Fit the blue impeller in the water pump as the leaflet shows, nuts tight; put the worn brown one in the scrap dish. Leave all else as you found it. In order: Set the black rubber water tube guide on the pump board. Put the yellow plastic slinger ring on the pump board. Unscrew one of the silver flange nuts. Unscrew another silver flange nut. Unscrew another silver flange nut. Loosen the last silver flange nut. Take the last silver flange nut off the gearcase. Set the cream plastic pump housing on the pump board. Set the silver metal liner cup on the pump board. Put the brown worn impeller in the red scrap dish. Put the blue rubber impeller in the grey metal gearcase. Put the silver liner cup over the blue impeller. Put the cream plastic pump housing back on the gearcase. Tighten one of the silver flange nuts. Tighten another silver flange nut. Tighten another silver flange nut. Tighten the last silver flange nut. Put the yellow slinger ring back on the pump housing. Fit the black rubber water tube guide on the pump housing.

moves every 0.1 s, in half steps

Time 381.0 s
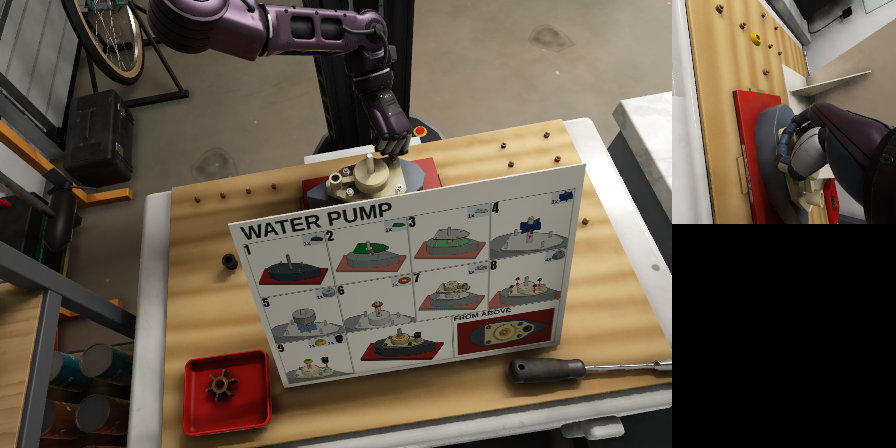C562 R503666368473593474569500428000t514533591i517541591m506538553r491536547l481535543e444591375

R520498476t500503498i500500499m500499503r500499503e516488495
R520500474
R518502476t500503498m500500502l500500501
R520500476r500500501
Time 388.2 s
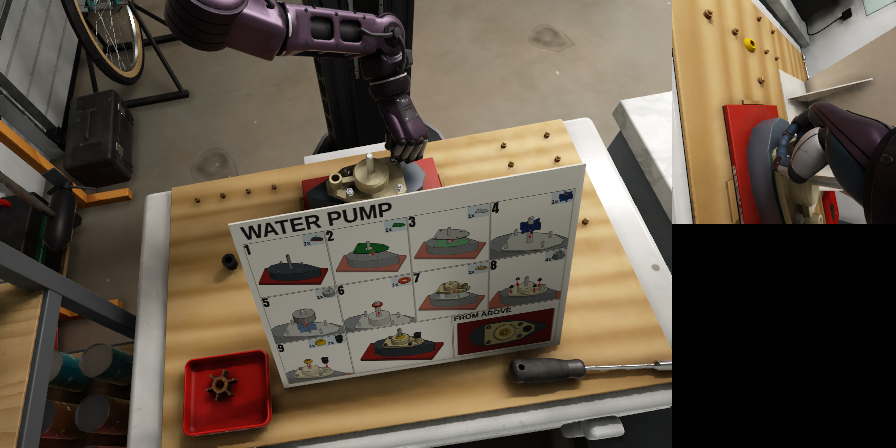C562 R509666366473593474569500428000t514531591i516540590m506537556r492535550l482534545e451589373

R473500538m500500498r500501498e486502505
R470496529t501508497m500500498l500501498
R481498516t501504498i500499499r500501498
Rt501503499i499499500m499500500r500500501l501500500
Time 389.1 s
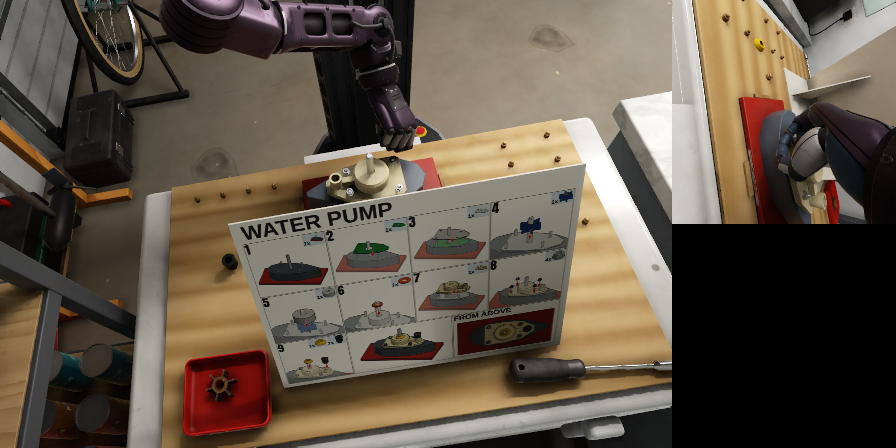C562 R505666371473593474569500428000t514533591i516542591m505537556r492535550l482534545e448590373

R485498483
R484498475t501502498
R498498478
R512500479
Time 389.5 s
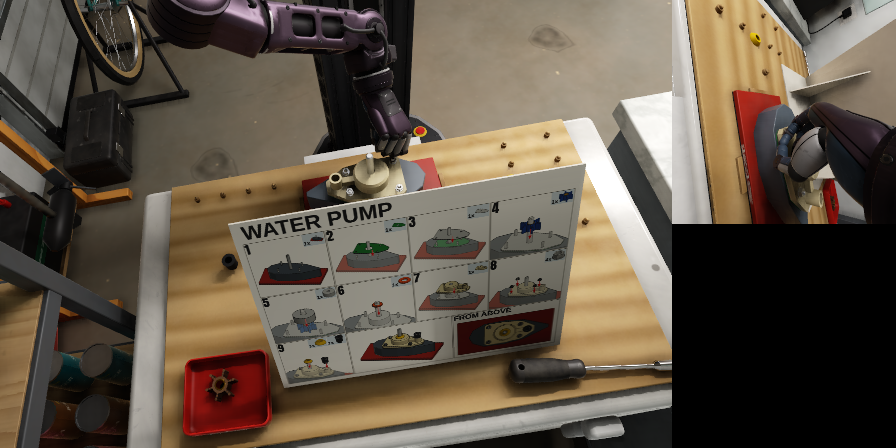C562 R503665368473593474569500428000t514532591i517541590m506537557r492535550l482534546e444589375

R520502476
R520504476500502502500
R520504478i500501501
R522502478t500504499
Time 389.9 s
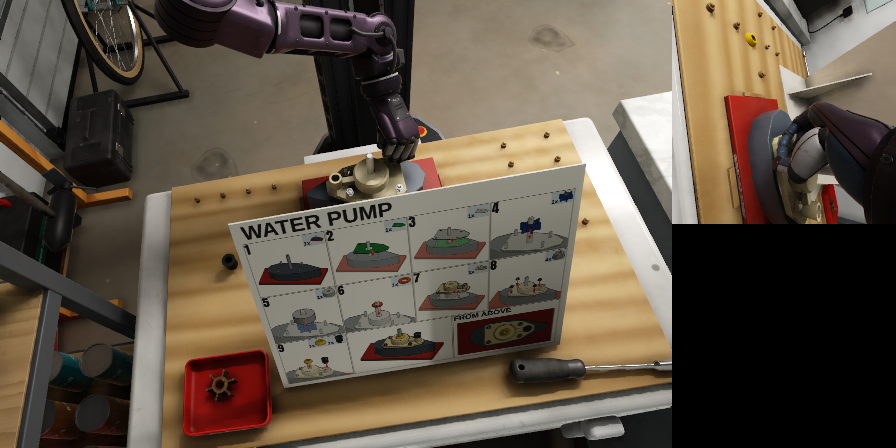C562 R506665365472593475569501428000t514530590i517539589m506537557r492535550l482534546e447589374

R528502477
R525502490
R514504519t499509496i501496498e522502494
R492502545t500507497i501496498m500500498r500501499l500501499e506504497
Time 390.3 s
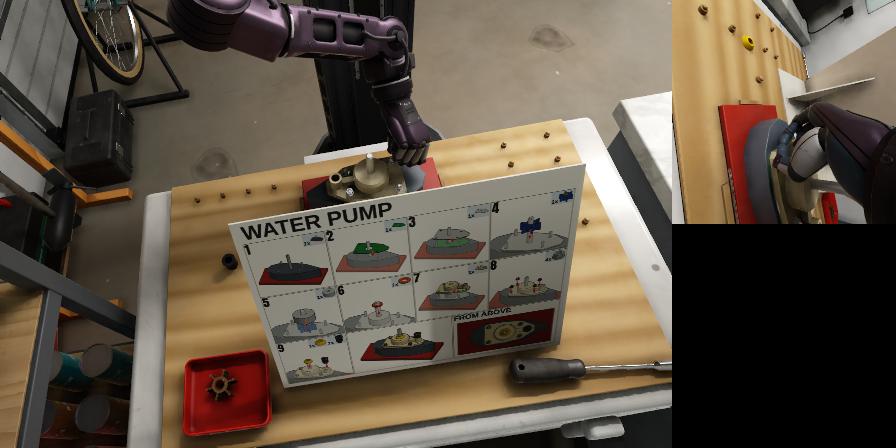C562 R510666364472593474569501427000t514533590i517542591m506537557r492535550l482534546e451589373

R466498551i500496498r500501498l500501498e480506506
R456498530m500500498e459504512
R461500495m500500498r499501498e451496514
R482500477i500496498m500500498l500500499
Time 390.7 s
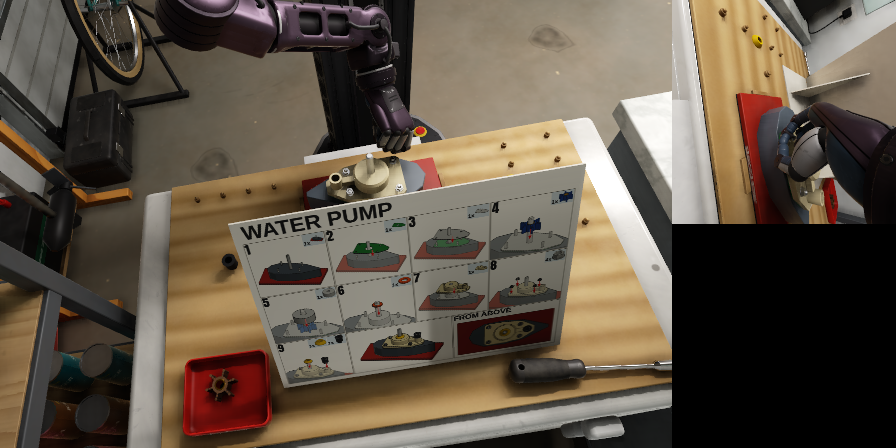C562 R503666369472593474569500427000t514534590i517542591m506537555r492536548l482535544e446589374

R502500476t501502499i500499499r500500499
R516498481m500500501r500499501l501500501
R524500478m500500502r500499502
R526502474m500500503l501499502
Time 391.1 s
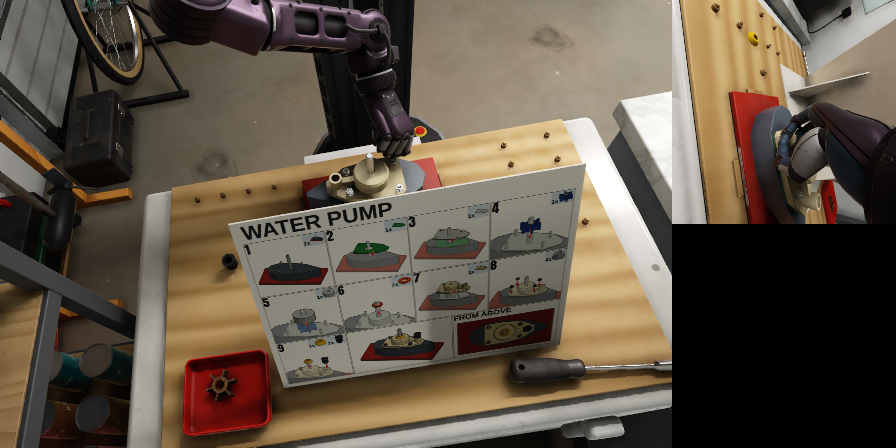C562 R504665366473592474569500428000t514533590i517541590m506537555r491535549l482535544e446588374

R524506478r500500502
R522504480l500499501
R525502482m500500501r500500501l500500501
R522502498t500508497i500496498
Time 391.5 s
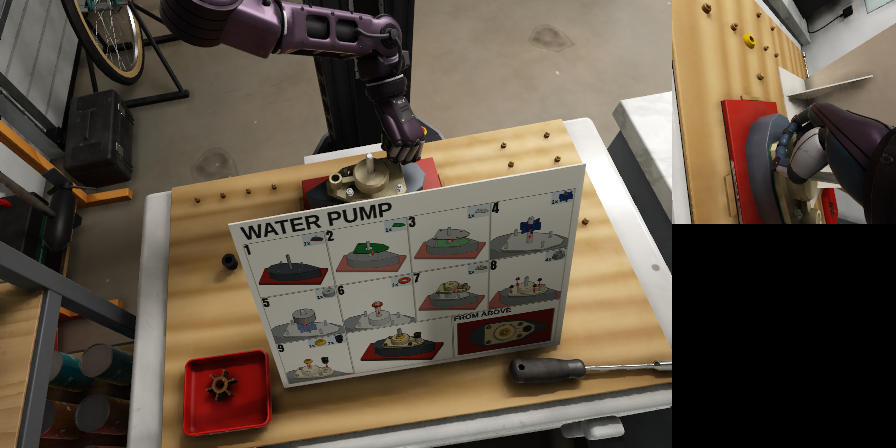C562 R508665364472593474569500427000t515529591i517541590m506537557r492535551l482534545e449588373

R512502523t500510496i500495498m500500498r500500498l500501499
R494502543i500497498e504504498
R474498546i501496498l500501498e484506503
R464498525m500500498r500501498l500501498e469500509
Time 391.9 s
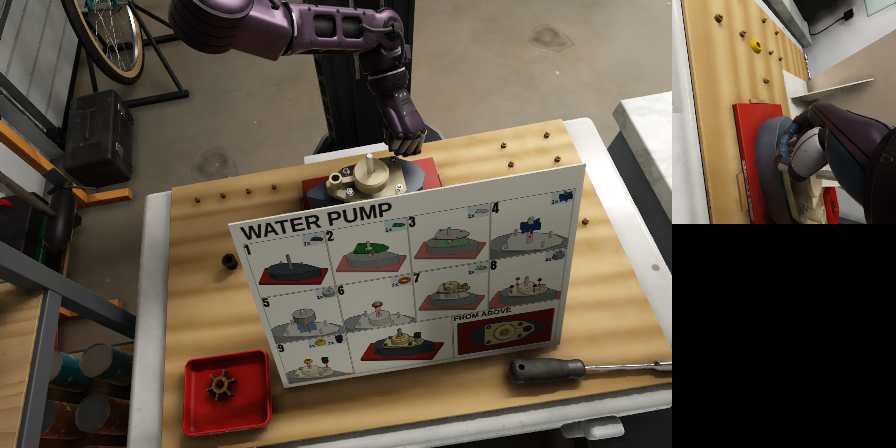C562 R507666369472593474569500427000t514533590i517542591m506537555r492535549l482535544e451589373

R464500497t501507498e457498514
R478500478t500504499i499498499m500501498e467490511
R500500476t500503499i498499499m500500501r500500501l501499501
R514500481i499499499m500500502r500499502l501499502
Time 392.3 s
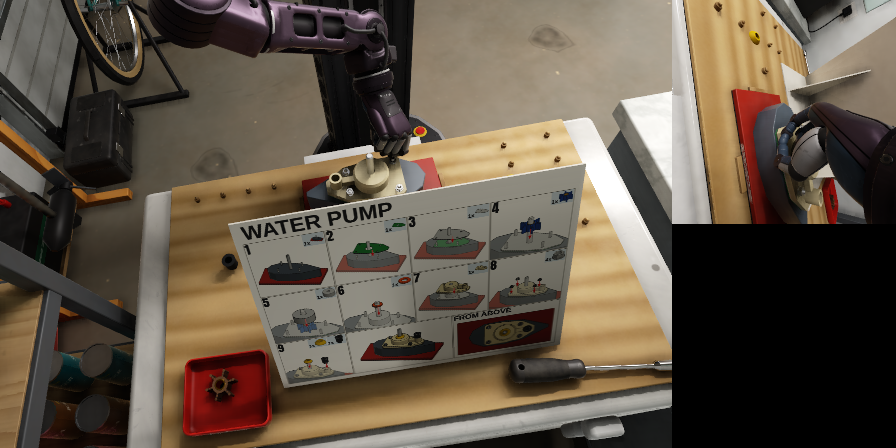C562 R503666368473593475569501428000t514533591i517541591m506538553r492536548l482535543e445588374

R520500476t501503498m500499503
R520502472r500499502
R520504476t501503499m500500502l500500501
R520502478t501503499i500501500
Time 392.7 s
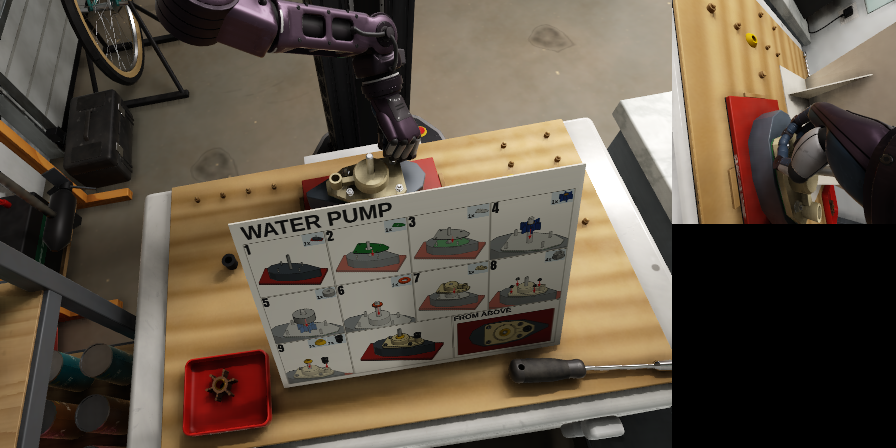C562 R506666365472593475569501428000t514532590i517540590m506537556r492535550l482534545e448588374

R524500476i500502500
R521502492t500506498i501497499
R516504519t500511496i500495498m500500499r500500499l500500499
R501504538i500497499m500500498r500501498
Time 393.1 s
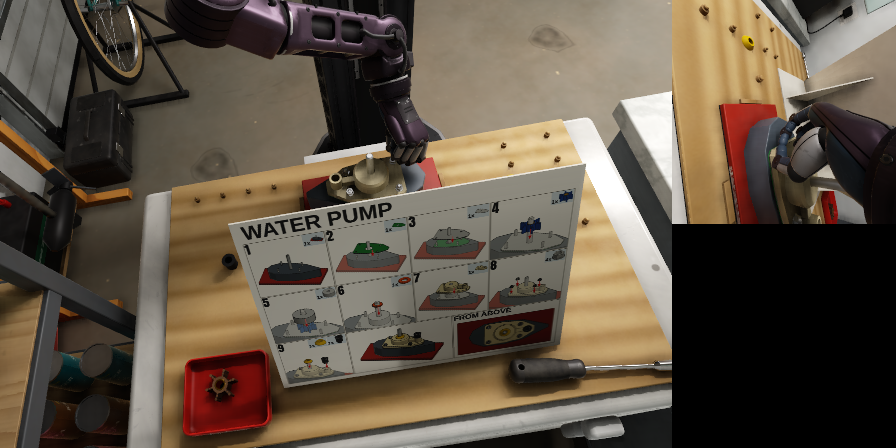C562 R509666364472593474569500427000t515533590i518541590m506537557r492535550l482534545e451588373

R478500546l500501498e490508503
R469498537m500500498r500501498e478504506
R478498522t501506497i500496497m500500498r500501498e484502505
R491500509t500504499i499498499l500500499e492500503
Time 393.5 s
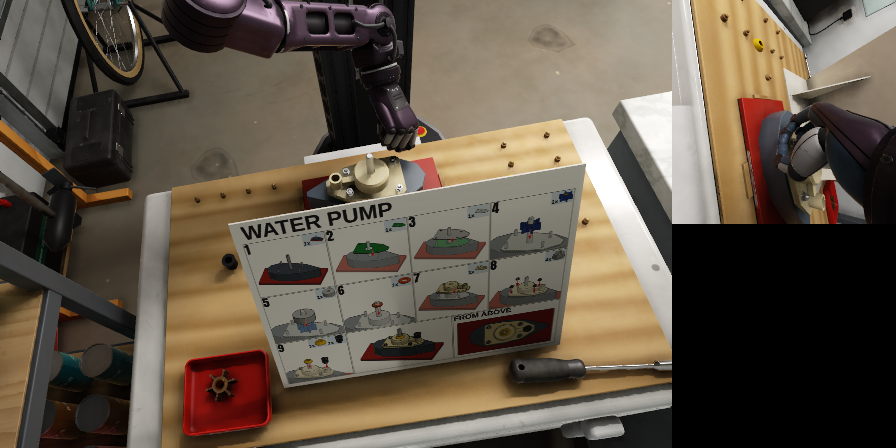C562 R505666371472593474569500427000t514534590i517542591m506537554r492536548l482535544e449589373

Rt500503499i499499499m499500500r500500501l501499500
Rm500500502r500499502l501499501
Rt501502498l501499502
Ri501498499m500500502r500499502
R500498500m500500502l500500502
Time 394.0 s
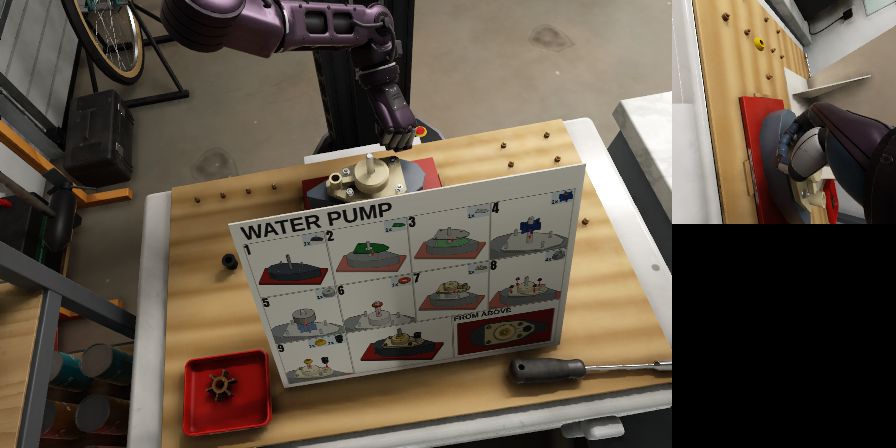C562 R505666371472593474569500427000t514534590i516543591m506537556r492535549l482534545e449589373

R491498489l500500501
R484500477
R492500475
R506500477500500498500
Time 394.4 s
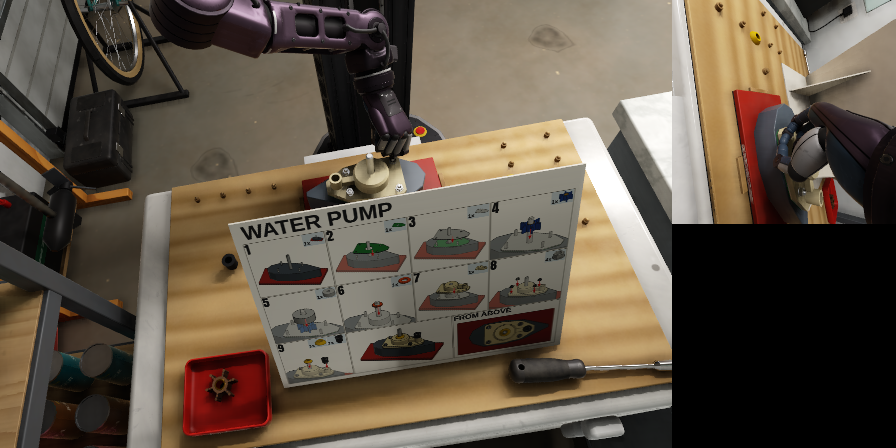C562 R503666368472593474569501428000t514533590i517541590m505537557r492535550l482534546e445589375

R516498479
R520500474i500501500
R520504476
R520504478e522494494
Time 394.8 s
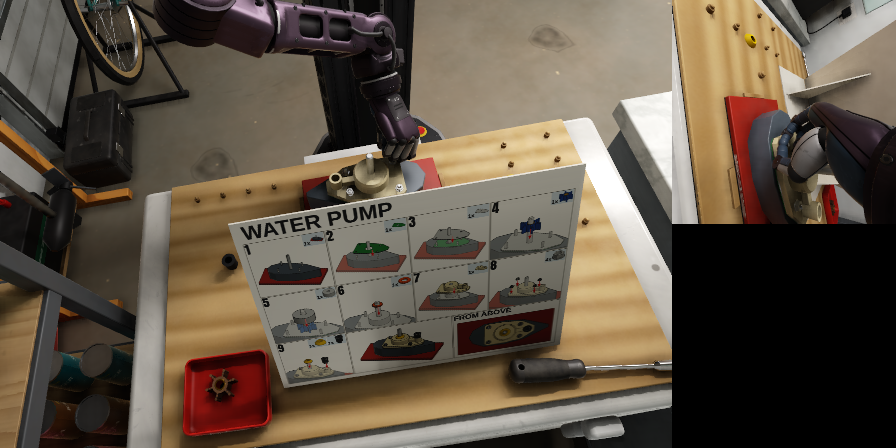C562 R506665365473593474569500428000t514532590i517540590m505537557r492535550l482534546e447588374

R522502478t500504499
R525502482i500499500
R519502506t500509497i501496498
R507504532t499509496i500497498m500500498r500501498l500500499
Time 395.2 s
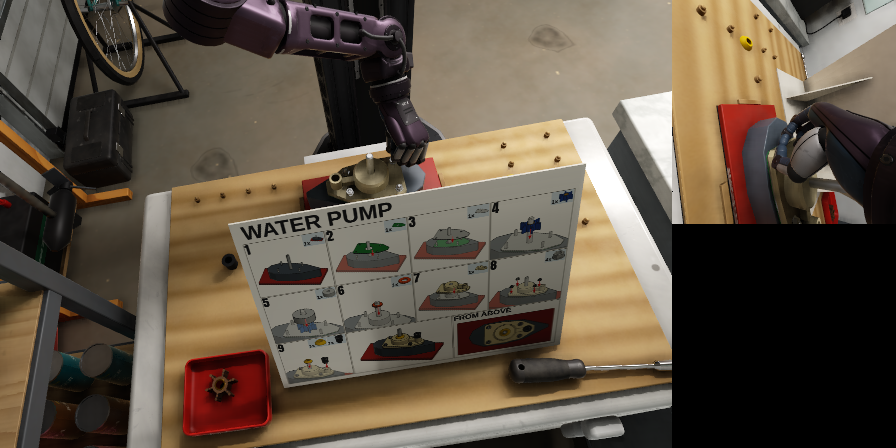C562 R510666363473593474569500427000t515532590i518541590m505537557r492535550l482534546e451588373

R480500550l500500498
R458498544t501506498i498498499m500500498
R455498514t501506498i499496498m500500498r499501498l500501498e455498514
R469500485i500496498m500500498
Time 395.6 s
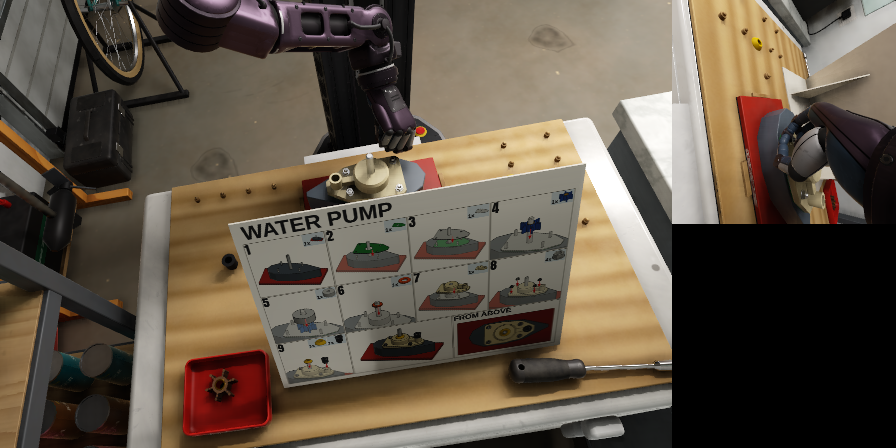C562 R503666370473593474569500427000t514534590i516542591m505537555r492536548l482534544e446589374

R494500474t501503499i500498499
R512500479t501502499m500500501r500499501l500500501
R520500476i501500499m500500502r500499502l501499502
R524504476m500500503
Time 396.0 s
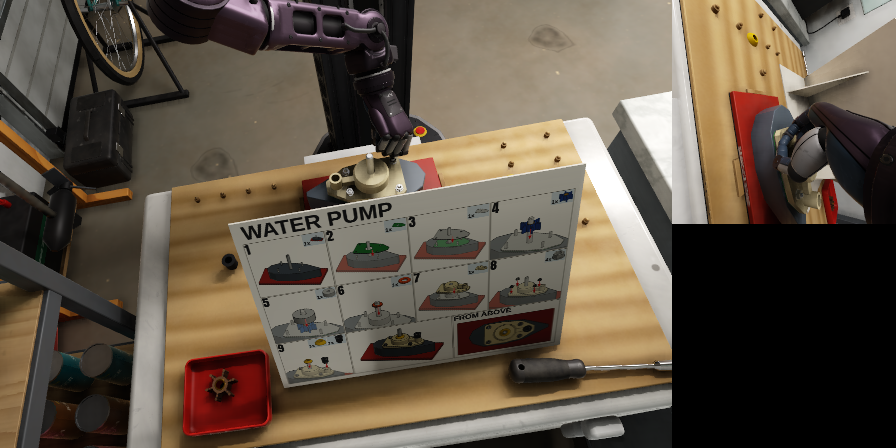C562 R504665367474593474569499428000t514532591i517541591m506537554r491536548l482535544e445588375

R524506476r500499502l501499502
R523506482500500502500
R525506484t500503499m500500501l500500501
R525504490t501508496i500497499
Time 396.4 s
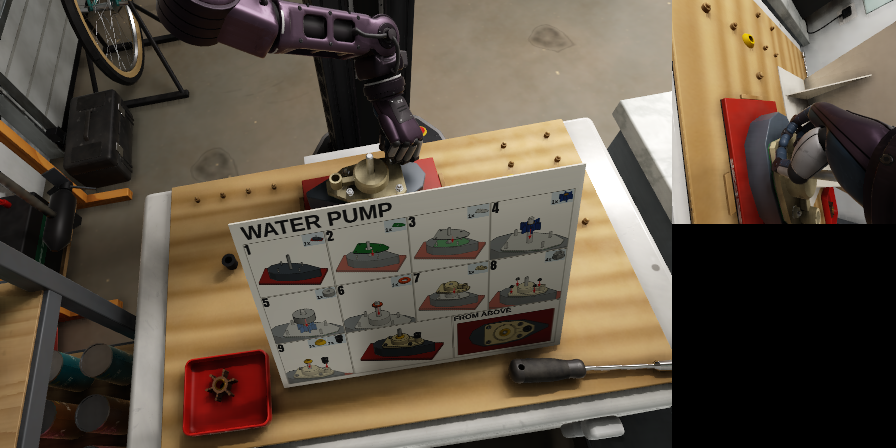C562 R507665364473593474569500428000t513528592i517540589m506537556r491535550l482534546e449588373

R519504510t502511495i500496499m500500498r500501498l500501499e522500494
R509504533i500496498l500501498e514504495
R494502541t505513495e502506500
R477500536i500499499m500500498r500501498l500501498
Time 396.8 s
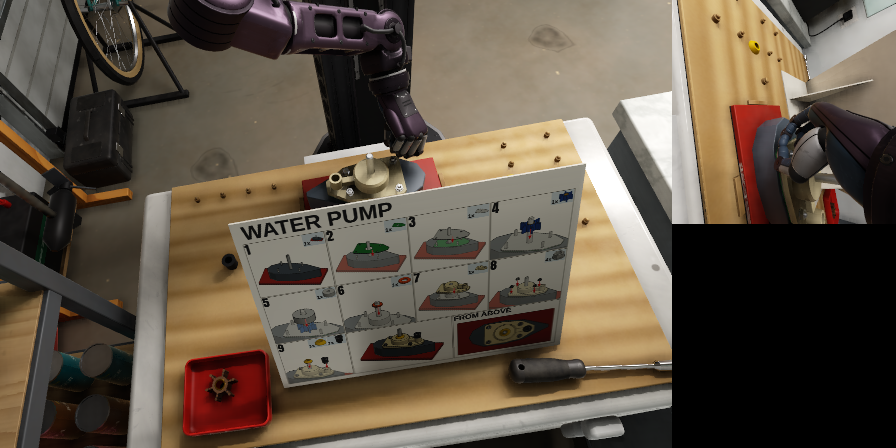C562 R509666368473593474569500428000t513532591i517540590m506537555r491536549l482535544e452588373

R474500524m500501498
R483500513t503507497i500497498
Rt502504498i499499499
Rt501503499i499499500m500499501r500499501l501499501
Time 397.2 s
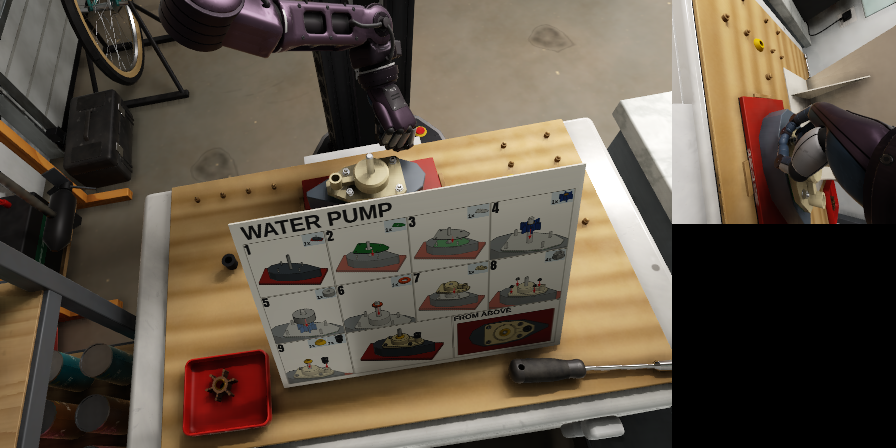C562 R505666371473593474569500428000t513534590i518541591m506538553r491536547l481535543e449589373

Rm500499503r500499502l501499502
Ri500499499
Rm500500503r500499502l500499502
R498478498502498498500t502502498
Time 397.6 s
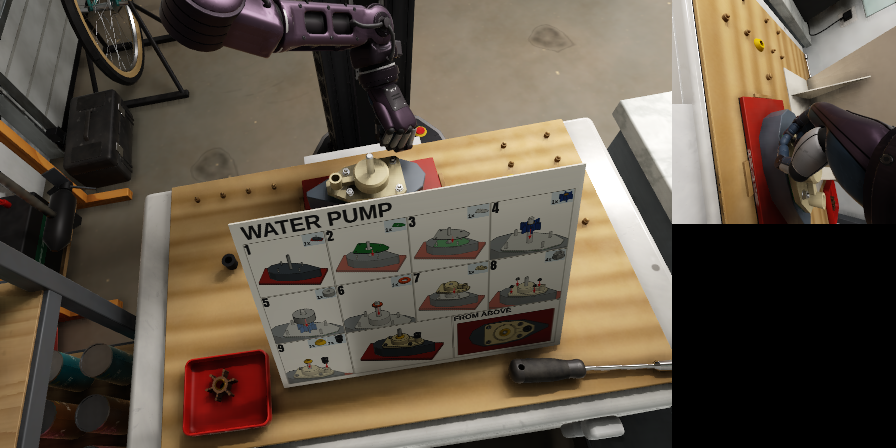C562 R505666371473593474569500428000t513534591i516542591m506537556r492535549l482534545e449589373

R495442490508492495500
R488412479516486495500r500500501
R479406470521482492500e385460562
R472418460525478490500e381498568
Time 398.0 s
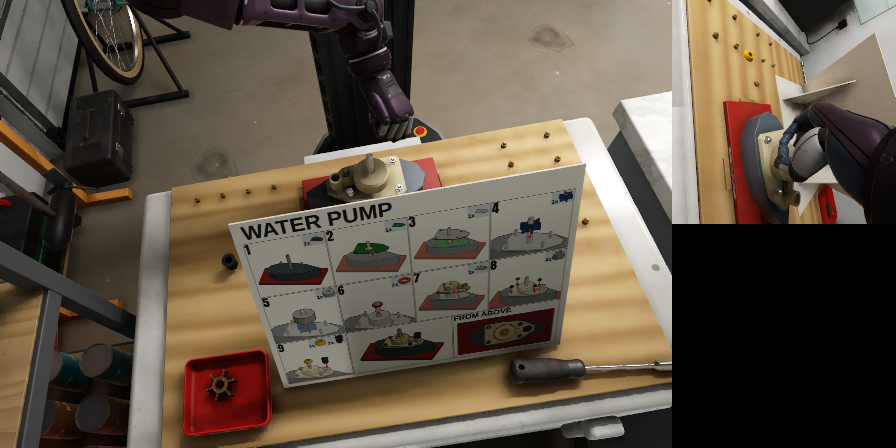C562 R503653368477595480574504433000t513533590i516542590m506537557r492535551l482533546e435580381

R470438454527476488500e399526561
R472460452527474488500e430530546
R472478452527474488500e455524532
R472492452527476488500
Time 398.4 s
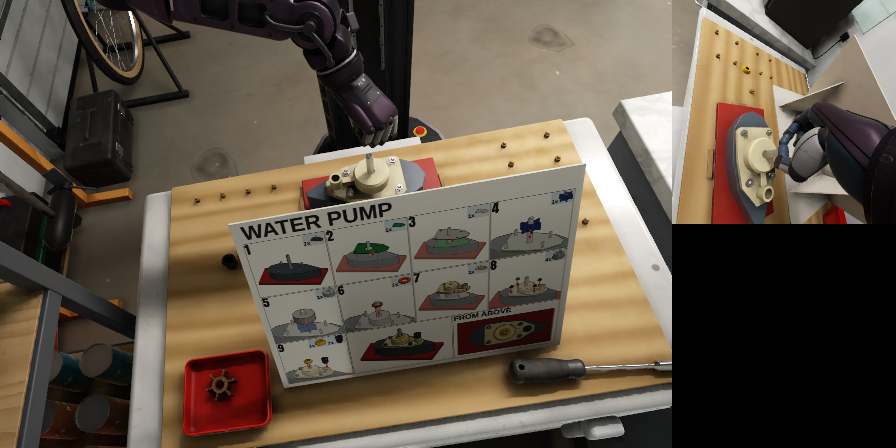C562 R497644359488599495585508448000t513533590i516542590m506537557r492535551l482533546e419585390

R470500452525476488500
R470510452525474488500
R472522452527474488500
R474540452527474488500
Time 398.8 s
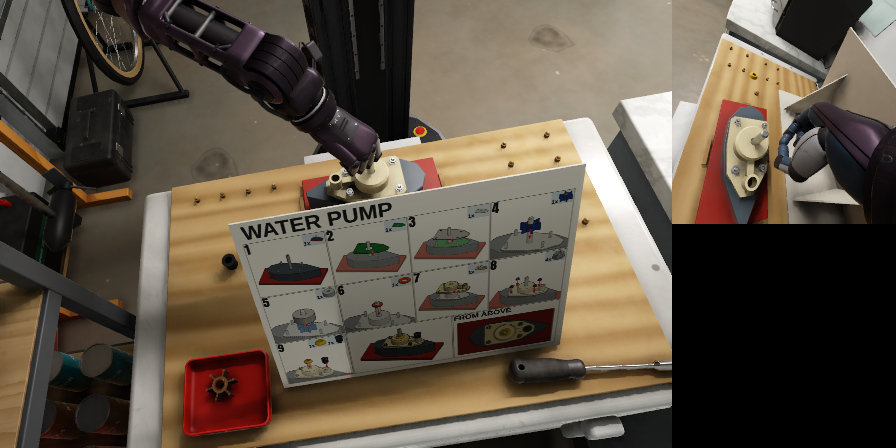C562 R491645350496599512593508463000t513533590i516542590m506537557r492535551l482533546e419588390

R474562454527474488500
R477574462523478488500
R480578474517482490500
R489566489512488495500
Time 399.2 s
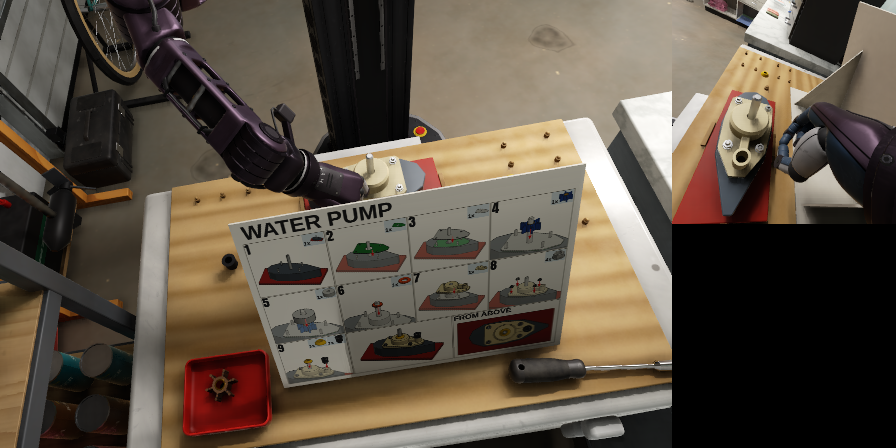C562 R486658342501596527598505479000t513533590i516542590m506537557r492535551l482533546e426596384

R496550504
R503530512
R501512510498500500500
R500502504
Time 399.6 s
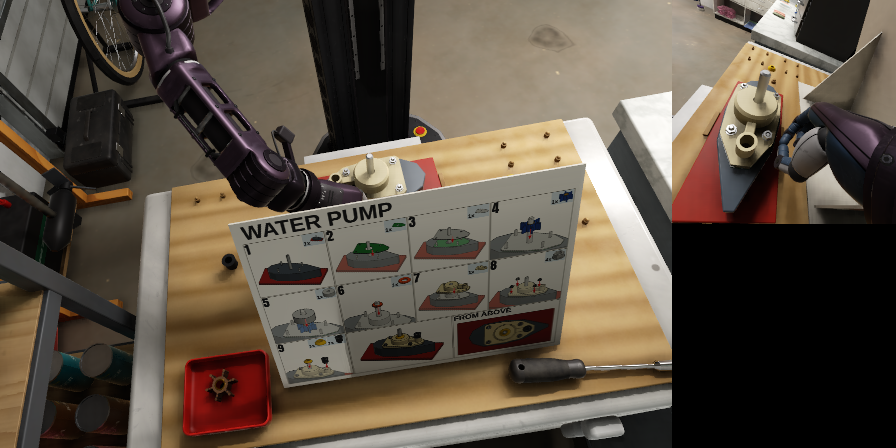C562 R486665343501595530598505482000t513533590i516542590m506537557r492535551l482533546e427600383

hold
hold
R514498503499502494500
R523500506497504490500e500502498
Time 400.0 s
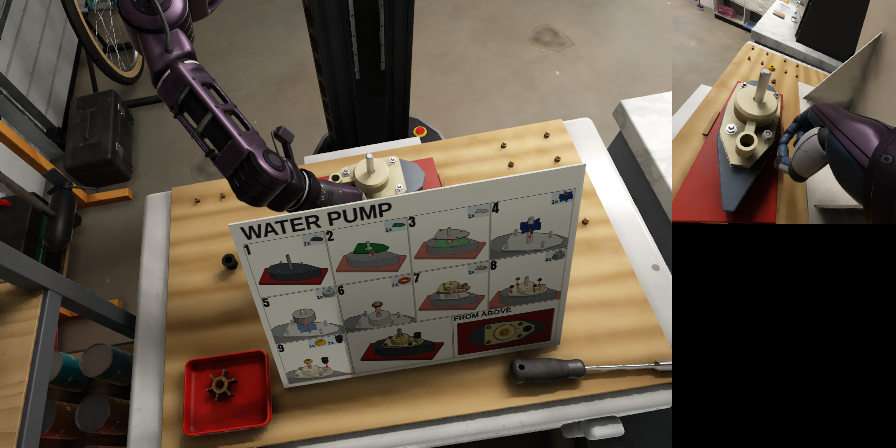C562 R486665343502596530598504481000t513533590i516542590m506537557r492535551l482533546e427600383

R522500520e492496505
R509498531
R486496529500500498500
R471500515
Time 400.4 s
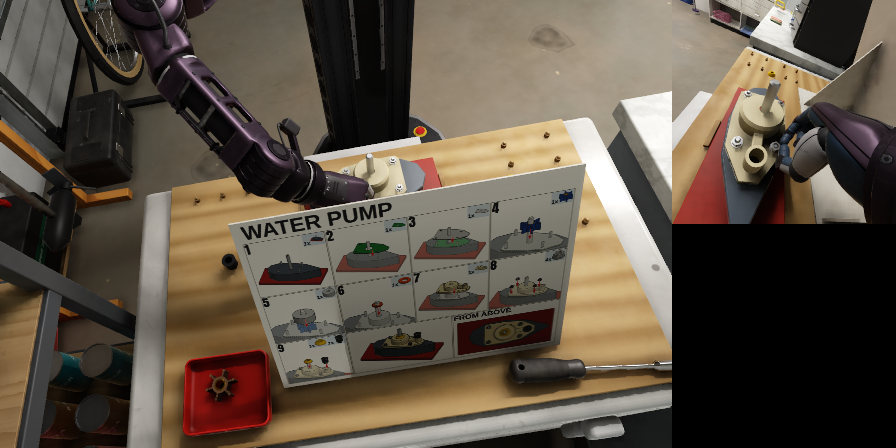C562 R489665346506596528598500480000t512534589i516543591m506537557r492535551l482533546e425599385

R470500497t503504498i501494497
R481502484i502490496m500500498r500501498l500501499
R504504482t501503499l501501498
R531500487i501495497m500500498
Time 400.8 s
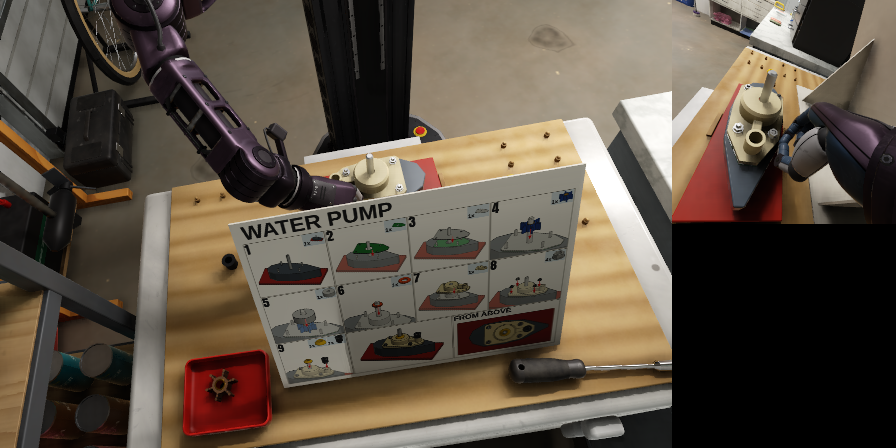C562 R485666344506596529598500480000t514534589i516542591m506537555r492535549l482534545e425600385

R533498509t501505498m500500498r500501498l500501498
R516498527t501506498i501495497
R486498529m500501498
R469498517r500500499
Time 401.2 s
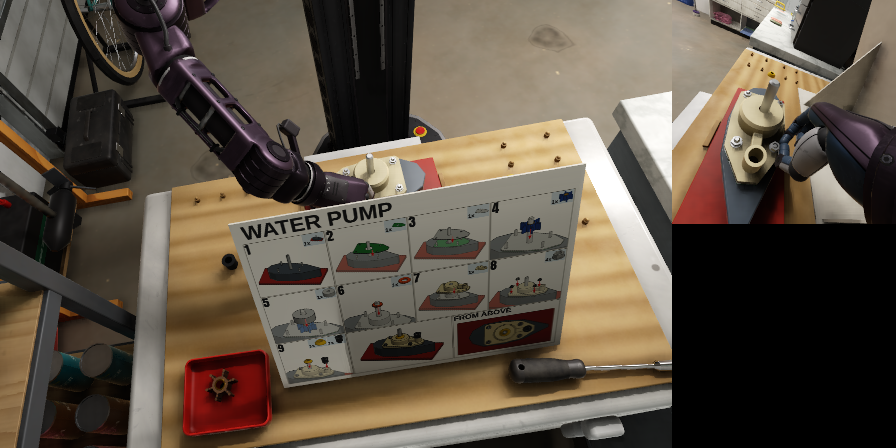C562 R489665346506596528598500480000t512535590i516543592m506537553r492536548l482535543e425600385

R470500497t502502499i501494497m499500500
R481502484t502502499i502490495m500499502r500499501l501499501
R508500481t502503499i502492496
R533500489t502505498i501494496m500500501e526498480
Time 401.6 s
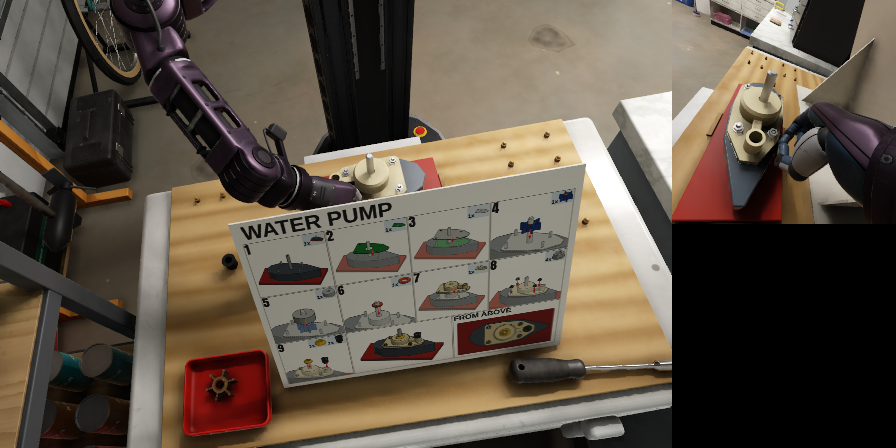C562 R485665344506596529598500480000t514535590i516542592m505537554r492535548l482534544e425601385

R533500509m500501499r500501499l500501500e511492491
R514498527l500501499
R486496527
R469498517m500500499
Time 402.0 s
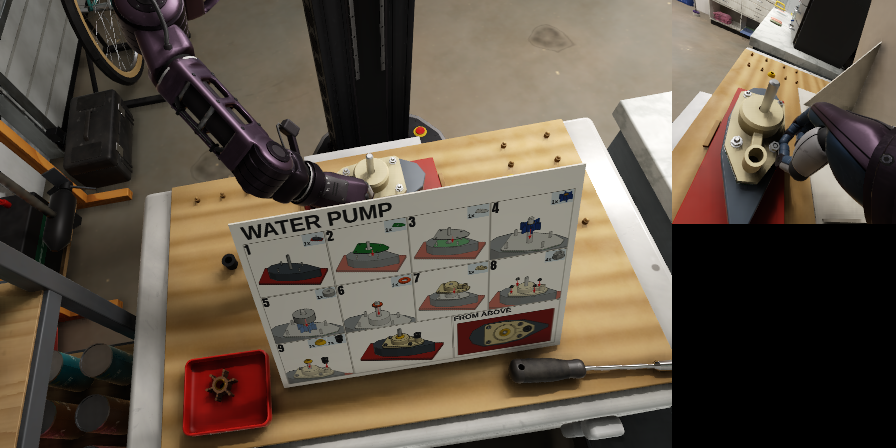C562 R489665346506596528598500480000t512536590i516543592m505538553r492536547l482535543e425600385

R470500499t503502499i501494497m500499500
R481502484t502502499m500499502r500499501l500499501
R508500481t501503498i501493496m500500501
R533500489
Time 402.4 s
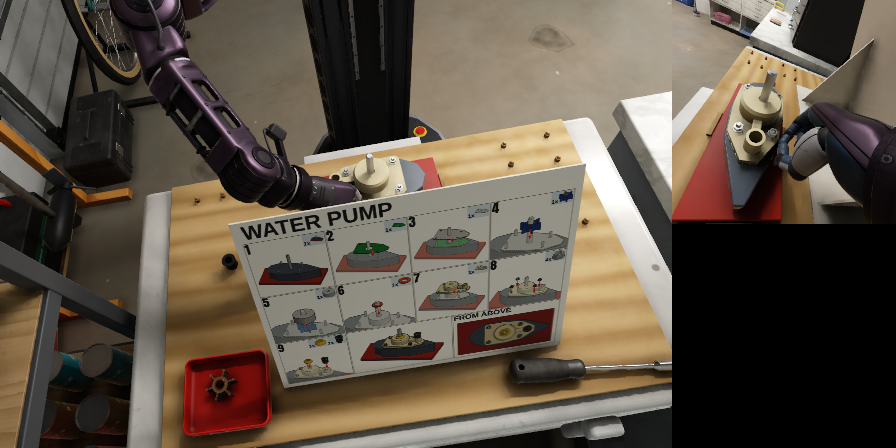C562 R485665344506596529598500480000t514535590i516542592m506537554r492535548l482534544e425600384

R535500509m500501499r499501499l500501500
R514498527l500501499
R486498527
R469498517
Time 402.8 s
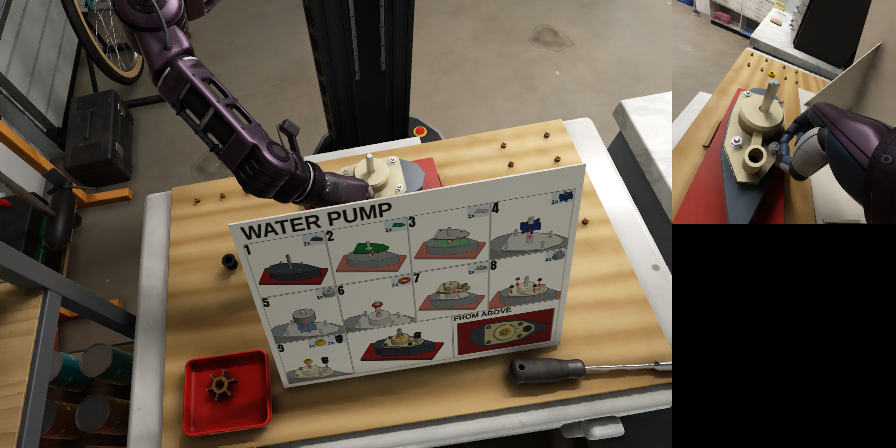C562 R489665346506596528598500480000t512536590i516543592m506538553r491536547l481535543e425600385

R470500497t503502499i501494497l501500500
R479502484t502503499i502489494m500499501r500499501l501499501e507498493
R502504482i502490495m500500501
R531500489m499500500r501500500
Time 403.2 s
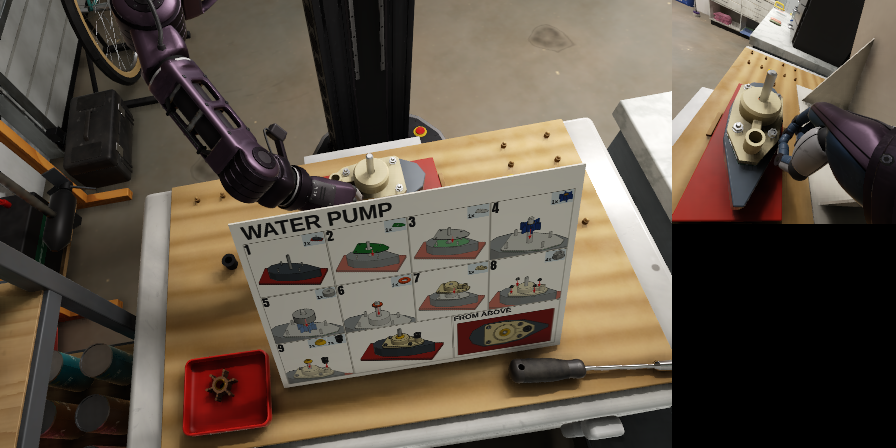C562 R485666344506596529598500480000t514535590i517543592m506537554r491536548l482534544e425600384

R535500509m500500499r500501499l500501499
R516498527m500500499
R486498527
R469498517
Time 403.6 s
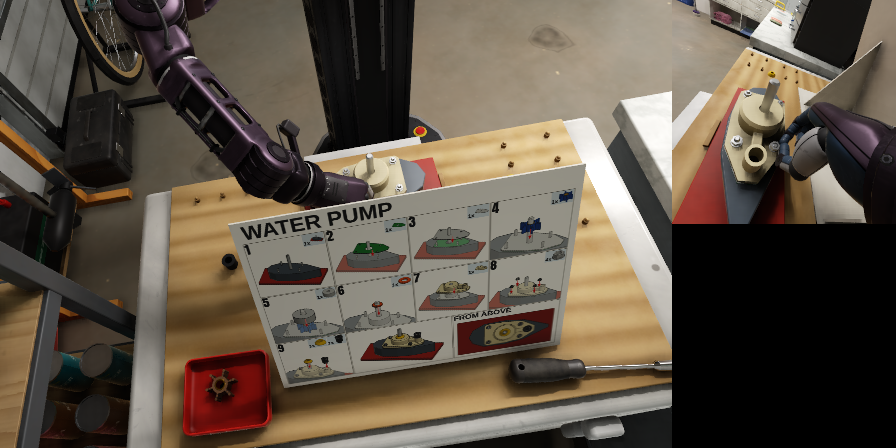C562 R488666346506596528598500480000t512536590i516543592m505538553r491536547l482535543e425600385

R472500496t503502499i501496497
R481502484t502503498i501492495m500500501r500499501l500499501
R508500481
R533498489m500501500r500499500
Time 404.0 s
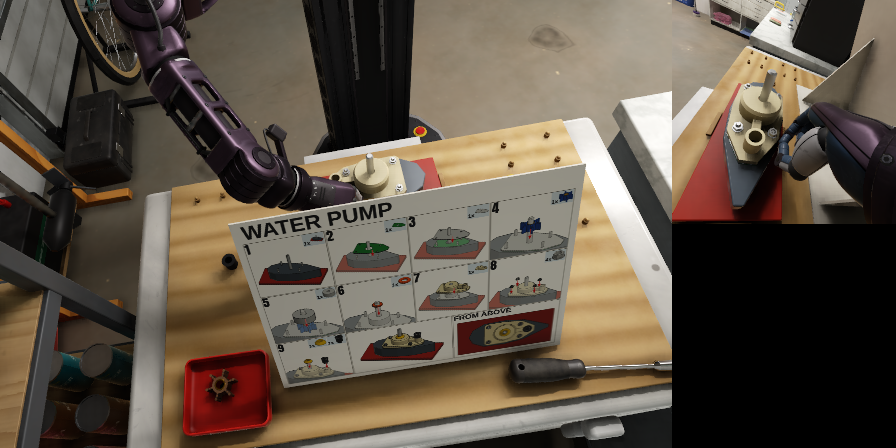C562 R485666344506596529598500480000t514535590i516543592m505537554r491536548l482535543e425600384

R535500509m500500499r500501499l500500499
R514500527r500501499
R486498529
R469498517
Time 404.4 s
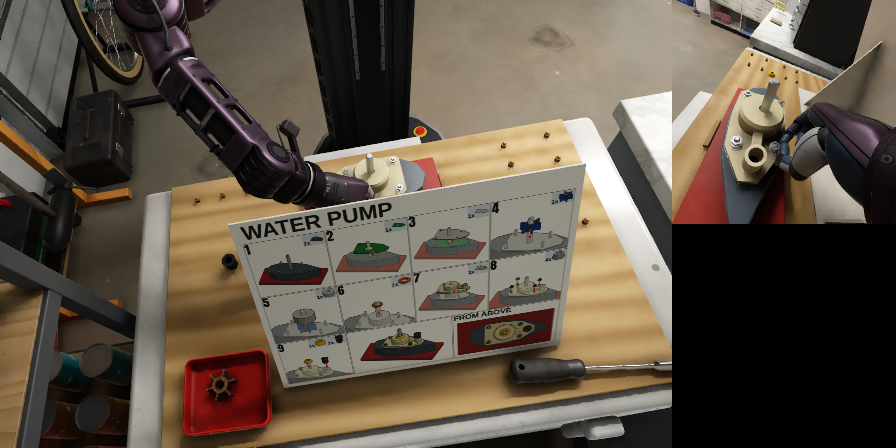C562 R488666346506596528598500480000t512536590i516543592m505538553r491536547l481535542e425600385

R472500496t503502499i501494497m500500501l501500501e491496509
R481502484t502502499m500500502r500499501l501500502
R508500481t502503498i502493496l501500501
R533500489i501494496m500500501
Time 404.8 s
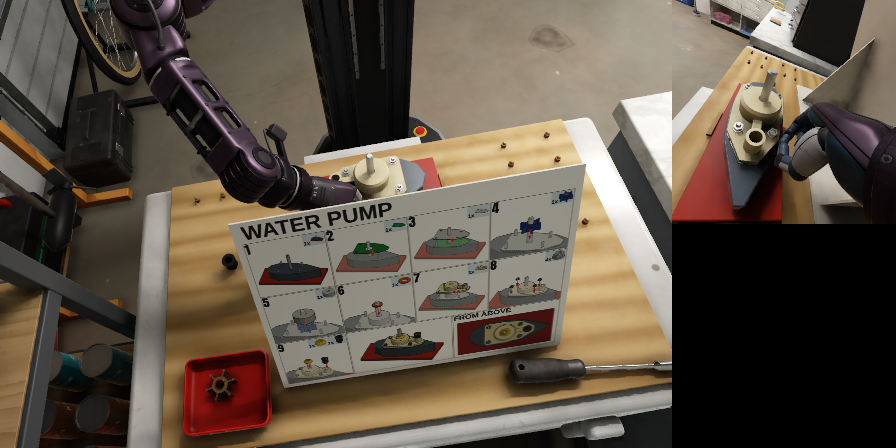C562 R485666344506596529598500480000t514535590i516543592m505537554r492536548l482535544e425600384

R533498509m500500499r500501499
R514498527t501505498r500501499
R486498529l500501499
R469498517
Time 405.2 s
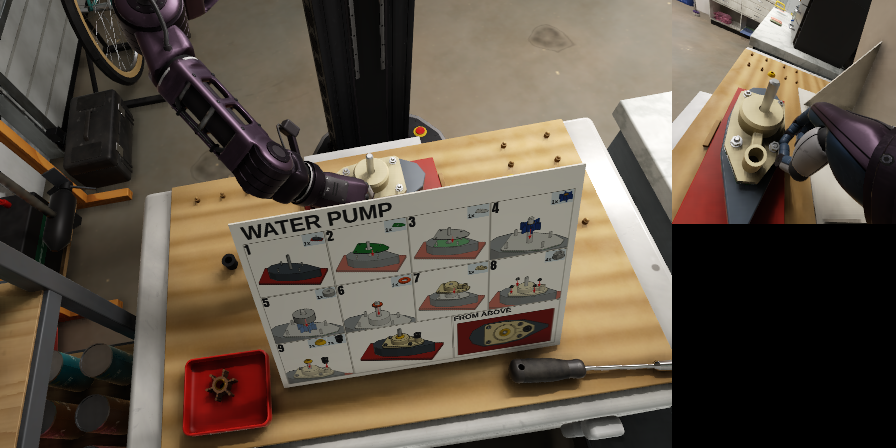C562 R489665346506596528598500480000t512535590i516543592m506537553r492536547l482535543e425600385

R470500497t502501499i501495497l500500501
R481502484t502502499i502491495m500500502r500499501
R508500481i501493496m500500501
R533500489t501505498l501500500
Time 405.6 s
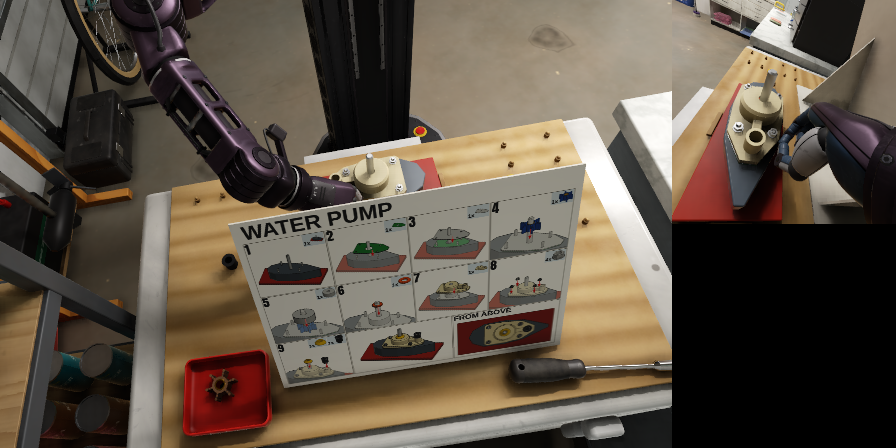C562 R485666344506596529598500480000t514535590i516542592m506537554r492536548l482535544e425601385

R535500509m500500499r500500499l500500499e511492491
R514498527r500501499
R486496527
R469498517t502505498
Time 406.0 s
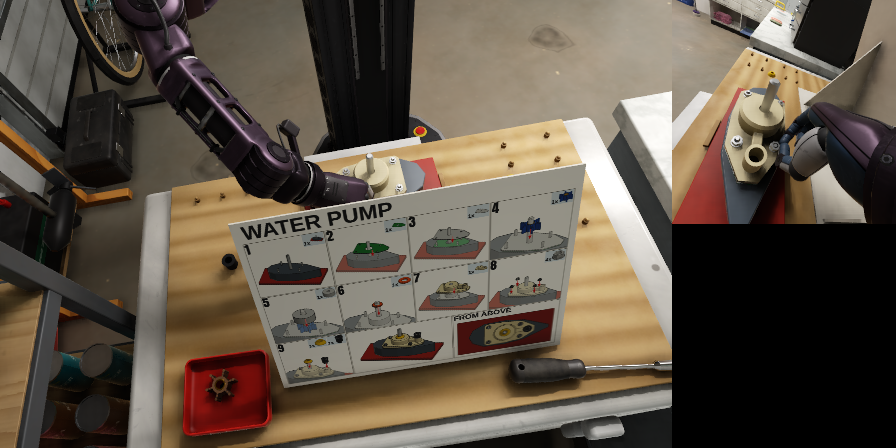C562 R488665346506596528598500480000t513536590i516544592m506537553r492536547l482535543e425599385

R470502497t502503499i501493496
R481502484t502502499i502490495
R508500481i502492496m500500501r500500501
R533498487t502505497m500501500r499500500
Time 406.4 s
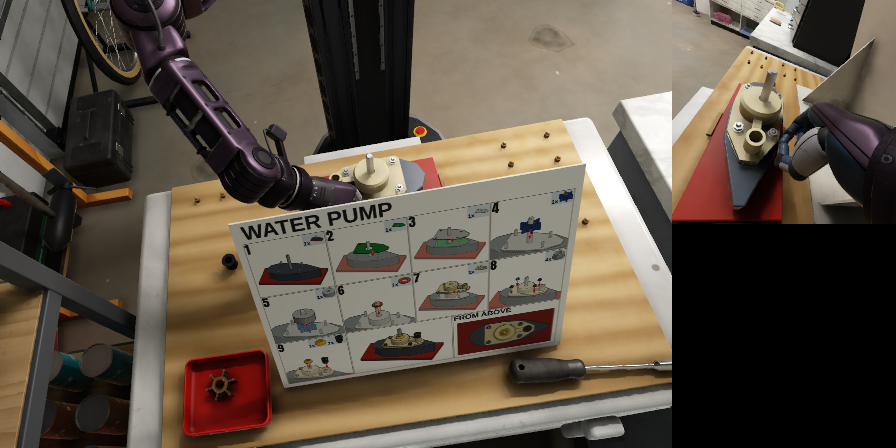C562 R485666344506596529598500480000t514535590i516543592m506537553r492536547l481535543e425600384

R533500509
R514500527r500500499
R486498529t501505498
R469498517
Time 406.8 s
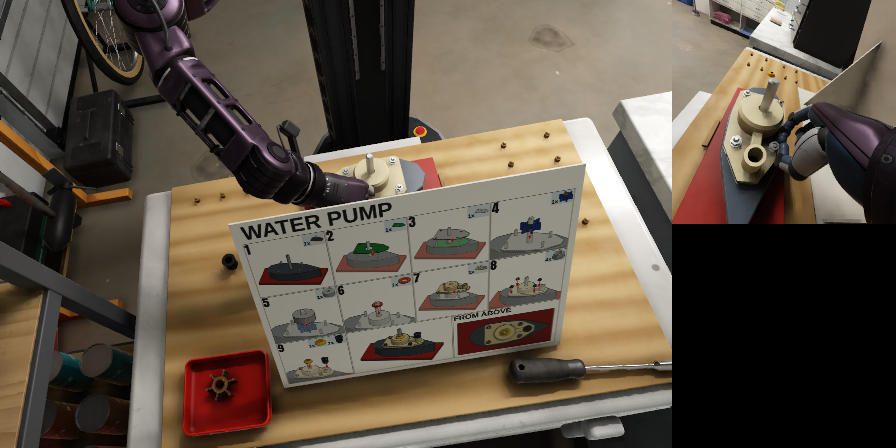C562 R489666346506596528598500480000t513536590i519544593m506538553r492536547l481535543e425600384

R468500499i499491495
R475502484
R486502479t501500500i499488493
R507500483t502503498i502493495m500499500r500500501e519494486
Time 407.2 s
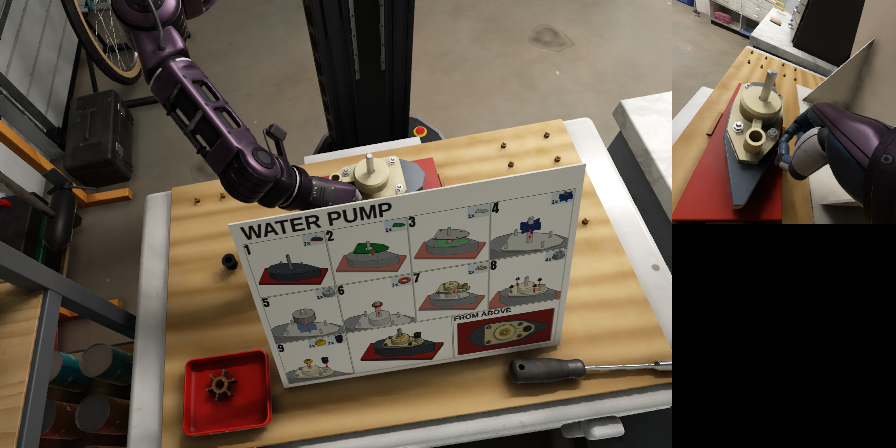C562 R484666344506596529598500480000t514536590i516543593m506538553r492536547l481535543e424601385

R515500493e513494491
R512498497r499500500
Rr500500499
Ri500494496m500501500
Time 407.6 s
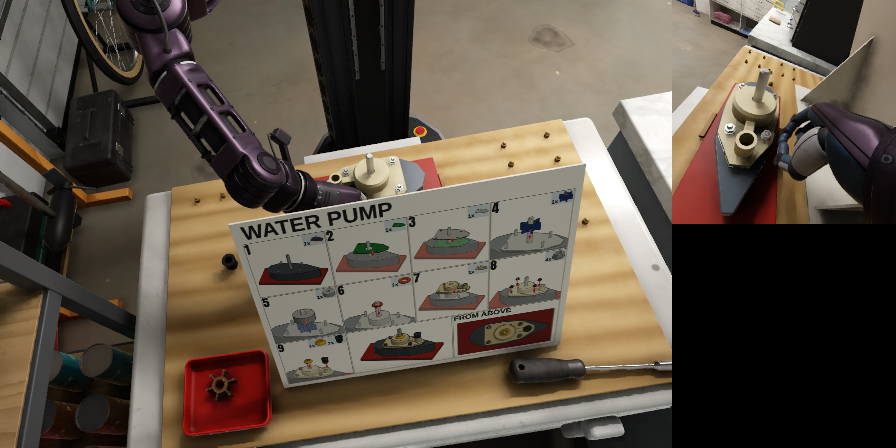C562 R486666343506596529598500480000t515536590i517543592m506537553r491536547l481535543e426600383

hold
Rt500502500i499497498r500500501
Rt500501499m500499502r500499502l501500501
R508500503m500499503l501499502
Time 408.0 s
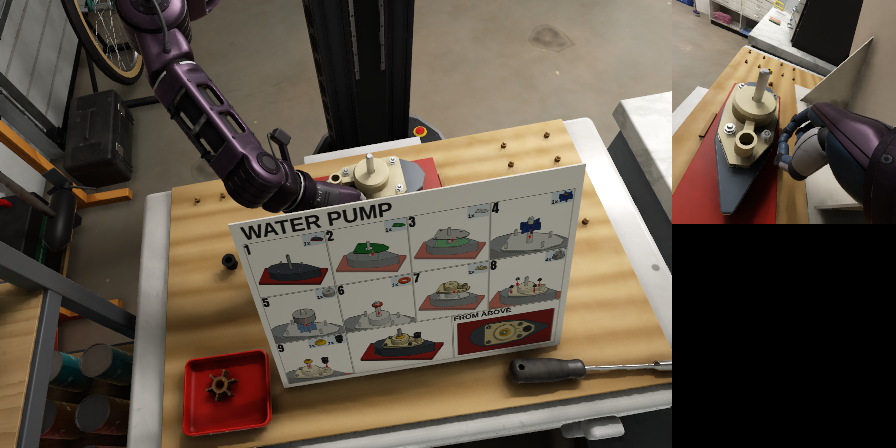C562 R486666343506596529598500480000t514535590i517543593m506538553r492536548l482535543e426600383

R521500506i500497497r500499502l501499502
R525500514m500500502l500499502
R517498529r500500501
R497498532t501501500i501498498r500500501l500500501
